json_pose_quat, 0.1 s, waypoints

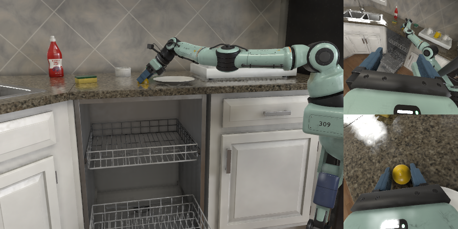R 70 -920 746, 22 -69 -68, -95 -30 -1, 50. L 316 56 1070, -20 -94 -29, -98 21 -2, 94. Camera 1201 8 946, -80 -54 -25, -56 83 -1
{"right": {"position": [0.070, -0.920, 0.746], "rotation": [0.231, 0.739, -0.545, 0.323], "gripper": 0.050}, "left": {"position": [0.316, 0.056, 1.070], "rotation": [0.460, 0.500, -0.629, 0.379], "gripper": 0.094}}

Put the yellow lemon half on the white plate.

{"right": {"position": [0.062, -0.911, 0.790], "rotation": [0.235, 0.737, -0.546, 0.321], "gripper": 0.047}, "left": {"position": [0.316, 0.055, 1.069], "rotation": [0.461, 0.500, -0.628, 0.378]}}
